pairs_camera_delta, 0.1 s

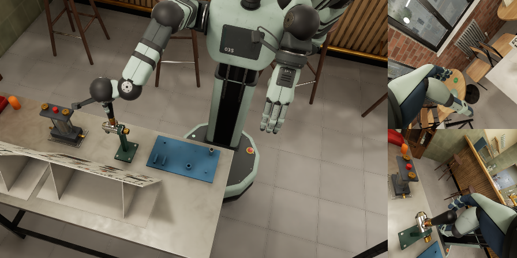R -290 -82 1059, -5 57 82, -22 -81 55, 41, tips 12 13 104, 20 66 105, 5 66 105, -9 34 55. L 172 -42 737, -4 57 82, 27 -79 56, 81, tips 13 10 103, 18 -89 104, 3 -89 105, -11 -90 102. Base. Camera 1126, 4 -57 -82

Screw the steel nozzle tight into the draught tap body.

R: position x=+0 y=-3 z=-4 grip=+1 thumb thumb_x=+0 thumb_y=-1 thumb_z=+0 index index_x=+0 index_y=+0 index_z=+0 middle middle_x=+0 middle_y=+0 middle_z=+0 ring ring_x=+0 ring_y=+0 ring_z=+0 | L: position x=+0 y=+0 z=+0 | base forward=+0 left=+0 turn_left=+0.0
